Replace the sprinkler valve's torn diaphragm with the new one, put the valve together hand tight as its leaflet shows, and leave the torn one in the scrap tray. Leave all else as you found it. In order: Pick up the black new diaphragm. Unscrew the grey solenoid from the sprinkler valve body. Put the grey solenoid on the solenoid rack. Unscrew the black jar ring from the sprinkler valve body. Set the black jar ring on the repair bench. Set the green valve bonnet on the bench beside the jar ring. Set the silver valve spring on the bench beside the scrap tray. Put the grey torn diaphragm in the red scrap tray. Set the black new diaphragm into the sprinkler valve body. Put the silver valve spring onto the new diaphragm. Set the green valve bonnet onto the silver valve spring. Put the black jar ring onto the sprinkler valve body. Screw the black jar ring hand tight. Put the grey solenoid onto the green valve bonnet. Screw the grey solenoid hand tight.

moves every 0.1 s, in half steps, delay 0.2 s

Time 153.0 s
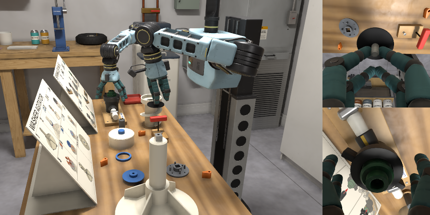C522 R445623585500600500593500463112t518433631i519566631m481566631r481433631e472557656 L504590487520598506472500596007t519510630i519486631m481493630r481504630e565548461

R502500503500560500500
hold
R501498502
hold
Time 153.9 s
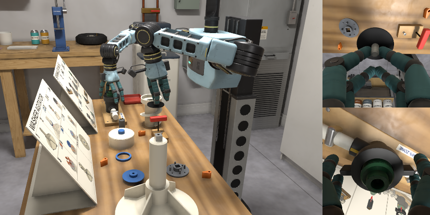C522 R445623585500600500569500428108t518438632i519563631m481563632r481437631e472557656 L504590487520598506472500596007t519510630i519486631m481493630r481504630e565548461

Rt500504500i500495500m500496500r500504500
Rt500504500
Rt500504500i500496500m500497500r500503500
Rt500504500i500496500m500497500r500503500
Rt500504500i500496500m500497500r500503500
Rt500504499i500496499m500497499r500503499
Rt500504499i500496499m500497499r500503499
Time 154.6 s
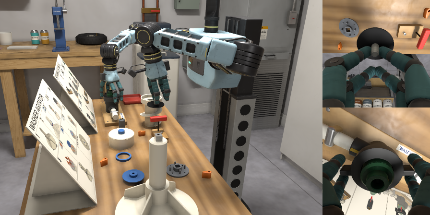C522 R445623585500600500569500428090t518447631i519554631m481555632r481445632e472557656 L504590487520598506472500596007t519510630i519486631m481493630r481504630e565548461

Rt500504500i500496500m500497500r500503500
Rt500506500i500494500m500495500r500505500
Rt500506500i500494500m500495500r500505500
Rt500505500i500495500
Rt500506500i500494500m500495500r500504500
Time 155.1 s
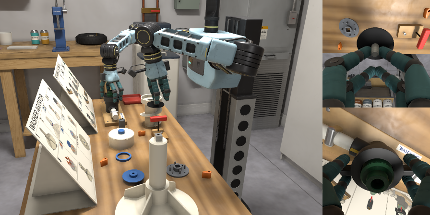C522 R445623585500600500569500428078t518454631i519548631m481551631r481450631e472557656 L504590487520598506472500596007t519510630i519486631m481493630r481504630e565548461

Rt500506500i500494500m500495500r500505500
Rt500505500i500495500m500495500r500505500
Rt500501500i500499500m500495500r500505500
Rm500495500r500505500
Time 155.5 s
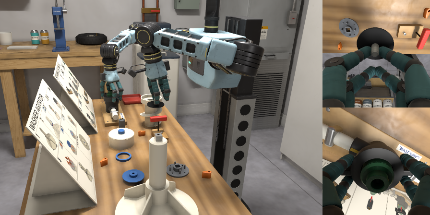C522 R445623585500600500569500428067t518460631i519543631m481545631r481455631e472557656 L504590487520598506472500596007t519510630i519486631m481493630r481504630e565548461

Rm500495500r500505500
Rm500501500r500505500
Ri500498500m500499500r500501500
Rt500515499i500478498m500478498r500521498
Rt500527495i500459491m500458490r500539490
Rt500534490i500449482m500448482r500549481
hold
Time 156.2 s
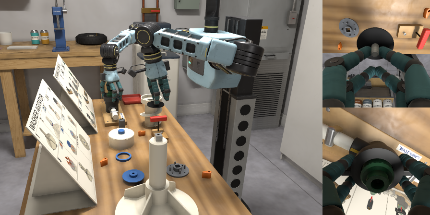C522 R445623585500600500569500428062t519462631i519541631m481541631r481461631e472557656 L504590487520598506472500596007t519510630i519486631m481493630r481504630e565548461

Rm500450481r500548481
hold
Ri500450481
hold
R501498502501492502500
R501498502501476502500
R501498502500452500500
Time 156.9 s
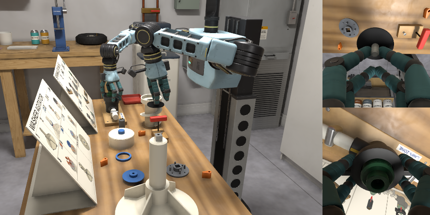C522 R445623585500600500569500428062t519463630i519541631m481541631r481462631e472557656 L504590487520598506472500596007t519510630i519486631m481493630r481504630e565549461

R501498502500430500500
R501498502500416500500
R501498502501408502500
R502498503500406500500
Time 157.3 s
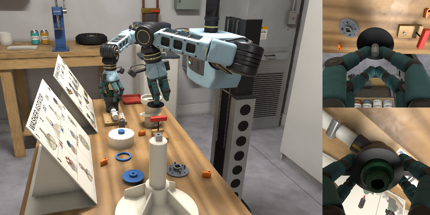C522 R445623585500600500587500451061t519463630i519541631m481541631r481462631e472558656 L504590487520598506472500596007t519510630i519486631m481493630r481504630e565549461

R504498502500406500500
R502498503500406500500e501496497
R502496503500406500500
R502496503500406500500
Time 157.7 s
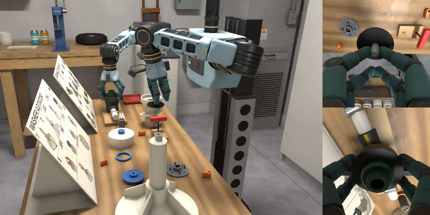C522 R445623585501600500600499504061t519463630i519540631m481541631r481462631e472559656 L504590487520598506472500596007t519510630i519486631m481493630r481504630e565549461

R502496503500406500500
R502496503498406501500
R502496503498406501500
R502496503500406500500
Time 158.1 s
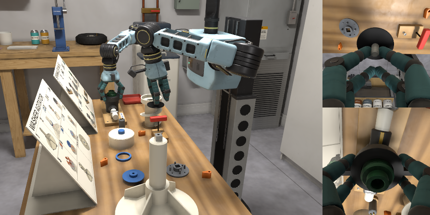C522 R445623585501600500587499550061t519463630i519540631m481541631r481462631e472558656 L504590487520598506472500596007t519510630i519486631m481493630r481504630e565549461

R502494506500406500500
R501494504500406500500
R501496504498406501500
R501496504498406501500
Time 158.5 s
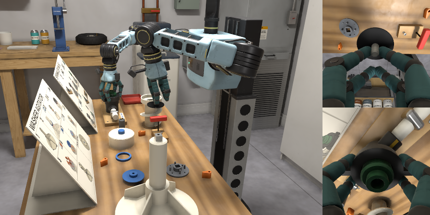C522 R445623585501600500541499591061t519463630i519540631m481540631r481462631e472559656 L504590487520598506472500596007t519510630i519486631m481493630r481504630e565549461

R501494504500406500500e500496500
R499494506500406500500
R499494506500406500500
R499494506498416501500
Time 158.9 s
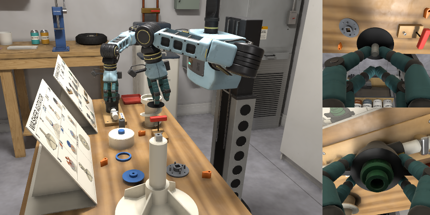C522 R445623585500600501487499599061t519462630i519540631m481540631r481462631e472559656 L504590487520598506472500596007t519510630i519486631m481493630r481504630e565548461

R499494506500432500500
R501496504500454500500
hold
hold
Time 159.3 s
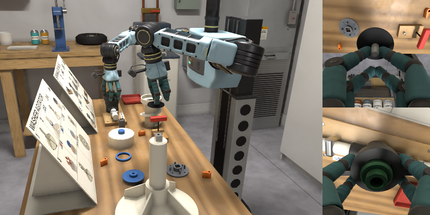C522 R445622585500600500446500584062t519462630i519540631m481540631r481462631e472559656 L504590487520598506472500596007t519510630i519486631m481493630r481504630e565548461

R501500504500498500500
hold
hold
hold
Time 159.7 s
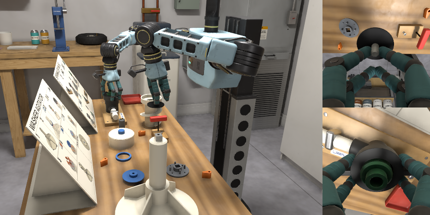C522 R445622585500600501437500578061t519462630i519540631m481540631r481462631e472560656 L504590487520598506472500596007t519510630i519486631m481493630r481504630e565548461

hold
R501496504
R501494504
R501490504
R499488503
R501486502
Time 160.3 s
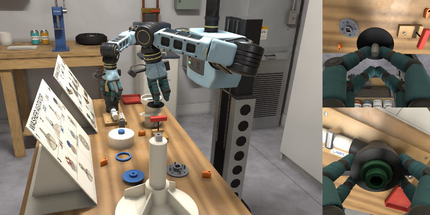C522 R445621585500600501437500578061t519463630i519540631m481540631r481462631e472559656 L504590487520598506472500596007t519510630i519486631m481493630r481504630e565548461

R503486501
R503486501
R501486502t499532491i501450481m501450481r501548481
R502484503i501450481m501450481r501548481
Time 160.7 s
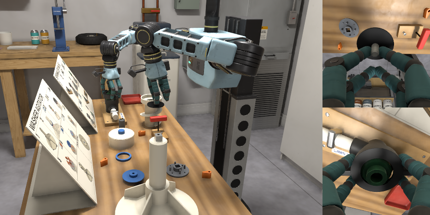C522 R445620585500600501437500578061t519463630i519540631m481540631r481462631e472559656 L504590487520598506472500596007t519510630i519486631m481493630r481504630e565548461

R502484503i501450481m501450481r501548481
R502484503i501450481m501450481r501548481
R501486502i501450481m501450481r501548481
R501490502i501450481m501450481r501548481
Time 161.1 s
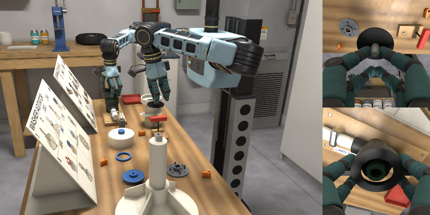C522 R445617585500600501438500578062t519463630i519540631m481541631r481462631e472558657 L504590487520598506472500596007t519510630i519486631m481493630r481504630e565548461

R501494502i501450481m501450481r501548481
Ri501450481m501450481r501548481
Ri501450481m501450481r501548481
Ri502450481m502450481r502548481
Ri502450481m502450481r502548481
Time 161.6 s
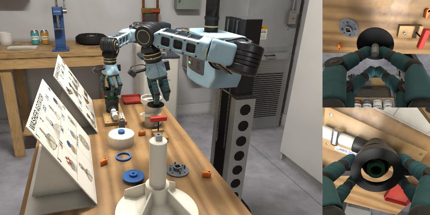C522 R445616585500600501438500578062t519463630i519540631m481541631r481462631e472557657 L504590487520598506472500596007t519510630i519486631m481493630r481504630e565548461

R501494502i502450481m502450481r502548481
R501488502i502450481m502450481r502548481
R502474503i502450481m502450481r502548481
R502460503i502450481m502450481r502548481
R516452506500502500500i502450481m502450481r502548481
R537456512500504500500i502450481m502450481r502548481
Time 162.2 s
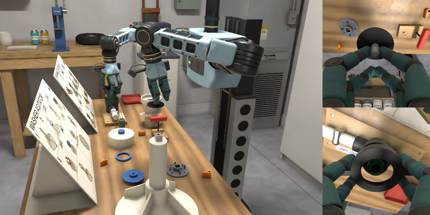C522 R444613585500600501438500578062t519463630i519540631m481541631r481462631e472557657 L504590487520598506472500596007t519510630i519486631m481493630r481504630e565548461

R561470519500508500500i502450481m502450481r502548481
R578488530500512500500i502450481m502450481r502548481e514488543
R588504535499516498500i502450481m502450481r502548481
R590516538499518498500i502450481m502450481r502548481
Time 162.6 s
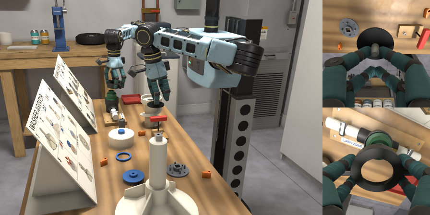C522 R453607588500600500441499580061t519463630i519540631m481541631r481462631e474553661 L504590487520598506472500596007t519510630i519486631m481493630r481504630e565548461

R590522538501520497500i502450481m502450481r502548481
R588526538501520497500i502450481m502450481r502548481
R587532536501520497500i502450481m502450481r502548481
R585538534502518499500i502450481m502450481r502548481
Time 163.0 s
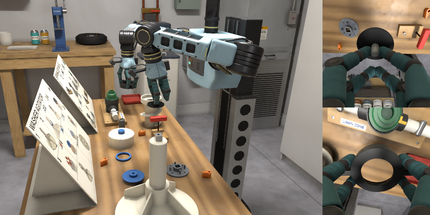C522 R467610594500600500450500586061t519463630i519540631m481540631r481462631e477554670 L504590487520598506472500596007t519510630i519486631m481493630r481504630e565549461

R584546533502518499500i502450481m502450481r502548481
R580548530500518500500i502450481m502450481r502548481e510514522
R575554527499520498500i502450481m502450481r502548481
R570560526499520498500i502450481m502450481r502548481
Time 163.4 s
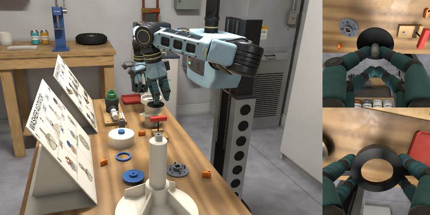C522 R481617599499600500459500591061t519463630i519540631m481540631r481462631e480557675 L504590487520598506472500596007t519510630i519486631m481493630r481504630e565549461

R559570523501518497500i502450481m502450481r502548481
R545576521499516498500i502450481m502450481r502548481
R533576514500512500500i502450481m502450481r502548481
R524568511i502450481m502450481r502548481
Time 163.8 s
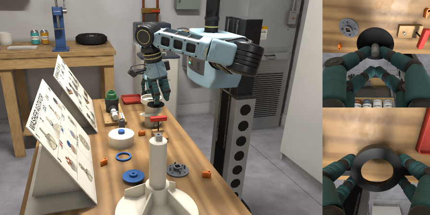C522 R491627602500600500469500595061t519463630i519540631m481540631r481462631e480560677 L504590487520598506472500596007t519510630i519486631m481493630r481504630e565548461

R515552504i502450481m502450481r502548481
R509534503i502450481m502450481r502548481
R504520502i502450481m502450481r502548481
Ri502450481m502450481r502548481
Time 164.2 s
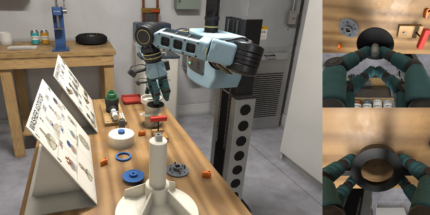C522 R495639604500600500473500596061t519463630i519540631m481540631r481462631e480566676 L504590487520598506472500596007t519510630i519486631m481493630r481504630e565548461

Ri502450481m502450481r502548481
Ri502450481m502450481r502548481
Ri502450481m502450481r502548481
Ri502450481m502450481r502548481
Ri502450481m502450481r502548481
R503502501i502450481m502450481r502548481
R503504501i502450481m502450481r502548481
R500506500i502450481m502450481r502548481
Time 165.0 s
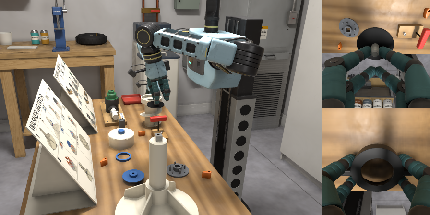C522 R495640604500600500473500596061t519463630i519540631m481540631r481462631e480567676 L504590487520598506472500596007t519510630i519486631m481493630r481504630e565548461

R500506500i502450481m502450481r502548481
R498506501i502450481m502450481r502548481e498496497
R501506502i502450481m502450481r502548481
R501504502i502450481m502450481r502548481
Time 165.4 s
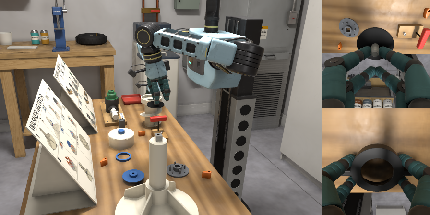C522 R495641604500600500473500596061t519463630i519540631m481540631r481462631e480567676 L504590487520598506472500596007t519510630i519486631m481493630r481504630e565548461

R503504501i502450481m502450481r502548481
R503504501t499532492i502450481m503451481r502548481
R503506501i503450481m503451481r503548481
R501506502i503450481m503450481r503548481
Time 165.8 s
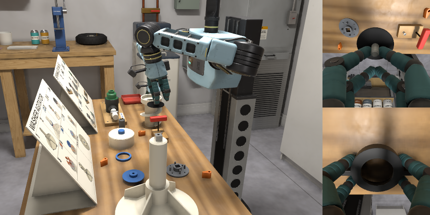C522 R495642604500600500473500596061t519463630i519540631m481540631r481462631e480567675 L504590487520598506472500596007t519510630i519486631m481493630r481504630e565549461

R501506502i503450481m503450481r503548481
R501504502i503450481m503450481r503548481
R501504502i503450481m503451481r503548481
R501498502i503450481m503451481r503548481
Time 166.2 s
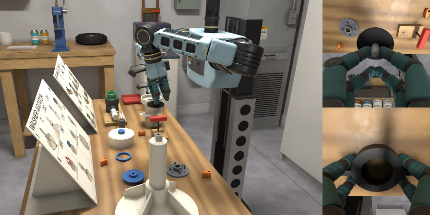C522 R495643604500600500473500596061t519463630i519540631m481540631r481462631e479568675 L504590487520598506472500596007t519510630i519486631m481493630r481504630e565549461

Ri503450481m503451481r503548481
Ri503450481m503451481r503548481
Ri503450481m503451481r503548481
Ri503450481m503451481r503548481
Ri503450481m503451481r503548481
R503500501t499518497i502470494m502470494r502529494
Rt500502500i500497500m500497500r500503500
Rt500498500i500502500m500502500r500498500
Rt500496500i500504500m500504500r500496500
Rt500490500i500508500m500508500r500491500
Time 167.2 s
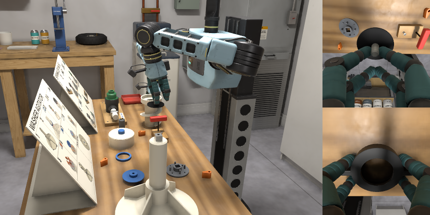C522 R495643603500600500473500596064t519461631i519542631m481542631r481461631e479568675 L504590487520598506472500596007t519510630i519486631m481493630r481504630e565549461

Rt500488500i500511500m500511500r500488500
Rt500492500i500506500m500506500r500492500
Ri500502500m500502500
R501496502t499498501i500501500m500501500r500498500
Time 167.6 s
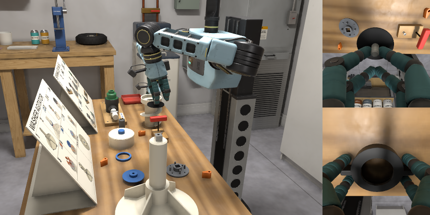C522 R495643603500600500473500596084t519450631i519550631m481551631r481451631e479568675 L504590487520598506472500596007t519510630i519486631m481493630r481504630e565549461

R501492502
R501480502t500499500
R501466502
R501462502
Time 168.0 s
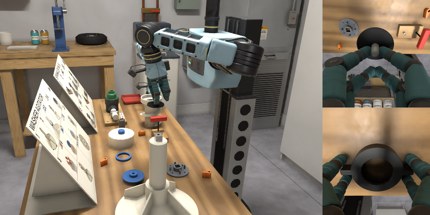C522 R495642604500600500473500596088t518448631i519552631m481552631r481449631e480567675 L504590487520598506472500596007t519510630i519486631m481493630r481504630e565549461

R501474502
hold
hold
hold
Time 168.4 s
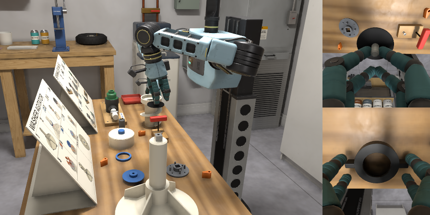C522 R495637604500600500473500596088t519448631i519552631m481552631r481449632e480565676 L504590487520598506472500596007t519510630i519486631m481493630r481504630e565549461

R501496502
R501490502
R501482502
R498474501500504500500
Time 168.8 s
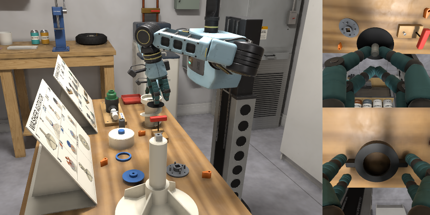C522 R495636604500600500473500596088t519448631i519552631m481552631r481449632e480565676 L504590487520598506472500596007t519510630i519486631m481493630r481504630e565549461

R496464501500516500500
R493456500500530500500
R489452498499540498500
R485452496500544500500t500501500i500499500
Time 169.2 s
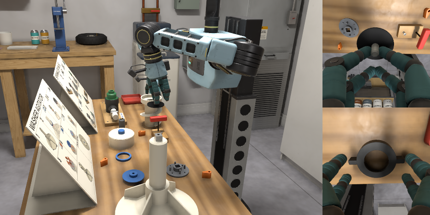C522 R494632604500600500477500597088t519448631i519552631m481552631r481449632e480563677 L504590487520598506472500596007t519510630i519486631m481493630r481504630e565549461

R477452491500544500500m500499500
R473456489502544499500i500499500m500501500
R469458487502546499500t500505501i500494501m500494501r500506501
R467462486500546500500t500502500i500498500m500497500r500502500e496478491
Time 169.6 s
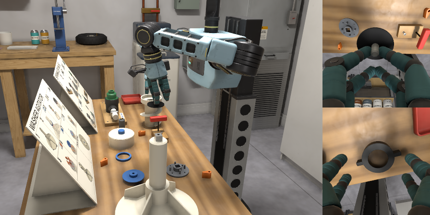C522 R491623602500600500506500600087t519448631i519551631m481552631r481449632e481560677 L504590487520598506472500596007t519510630i519486631m481493630r481504630e565549461

R464464486500546500500t500507501i500491501m500491501r500509501
R461468485500546500500t500500499i500500499m500499499r500500499
R461468485500546500500t500505500i500494500m500495500r500505500
R461470485500546500500t500500499i500501499m500502499r500498499
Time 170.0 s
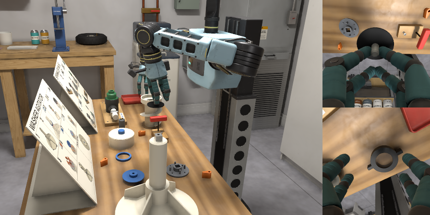C522 R484617600501600500533500594076t519454631i519546632m481546632r481454632e480556676 L504590487520598506472500596007t519510630i519486631m481493630r481504630e565549461

R460472483500544500500t500499500m500501499
R459476482500544500500t500499500m500501499r500499499
R457480483498544501500
R456482484499546503500t500501500i500499500m500499500
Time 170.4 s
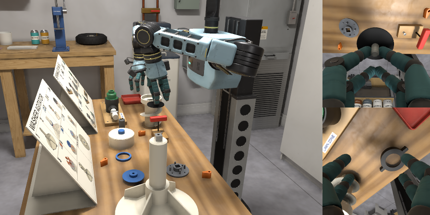C522 R478612597501600500554499584076t519454631i519546631m481547631r481453631e479555674 L504590487520598506472500596007t519510630i519486631m481493630r481504630e565549461

R454484485501546502500r500501500
R454486485501546502500m500498500r500502500
R453488483500546500500t500505500i500493500m500492500r500508500
R452490482498546501500t500501500i500499500m500499500r500501500
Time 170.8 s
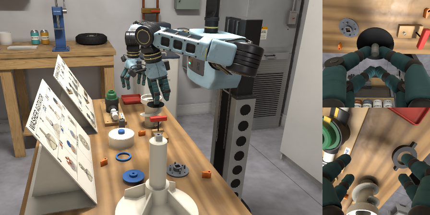C522 R469609594501600500577499564075t519454631i519546631m481546631r481454631e477554669 L504590487520598506472500596007t519510630i519486631m481493630r481504630e565549461

R452492482498546501500t500507500i500490500m500490500r500510500
R452492482498544501500t500501500i500499500m500501500r500499500e492490474
R453494483501540502500m500501500r500499500
R453494483501532502500t500499500i500502500m500502500r500498500
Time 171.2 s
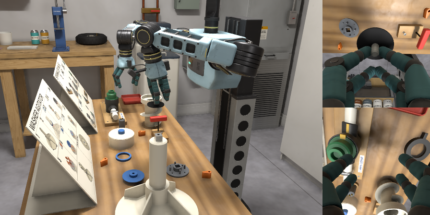C522 R461608591501600500591499541064t519459631i519539631m481539631r481461631e476553665 L504590487520598506472500596007t519510630i519486631m481493630r481504630e565549461

R453496483499522503500
R453496483
R452502486498504501500
R456508488
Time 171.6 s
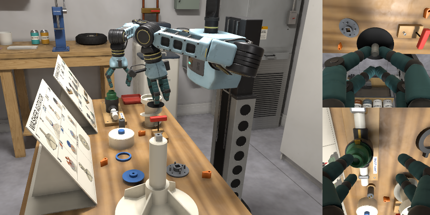C522 R453607588501600500596499527066t519458631i519541631m481541631r481459631e474552661 L504590487520598506472500596007t519510630i519486631m481493630r481504630e565549461

R466516492
R477522494
R488520496
R493514497
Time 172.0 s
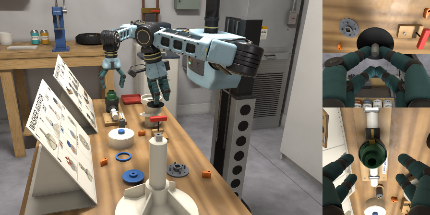C522 R446609586501600500596499526066t519458631i519541631m481541631r481459631e473553657 L504590487520598506472500596007t519510630i519486631m481493630r481504630e565549461

hold
hold
hold
R502500503
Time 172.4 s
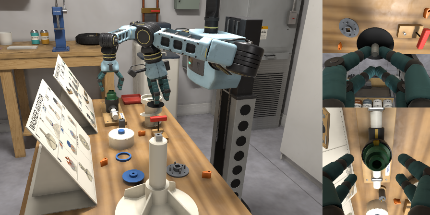C522 R445611585501600500596499526066t519458631i519541631m481541631r481459631e473554656 L504590487520598506472500596007t519510630i519486631m481493630r481504630e565549461

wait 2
R501504502
R502512503
R504522502
R504530502
R504534502
